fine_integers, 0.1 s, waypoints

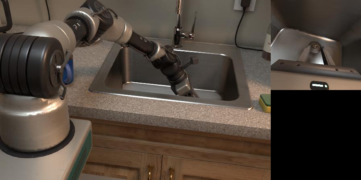R 626 -380 30, 8 -61 -79, -99 -14 0, 48. Camera -523 -283 766, 85 12 -50, 16 -99 3
62585,-37978,3050,19758,-17226,6777,4775

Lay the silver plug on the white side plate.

63371,-38706,3058,19764,-17225,6780,4775
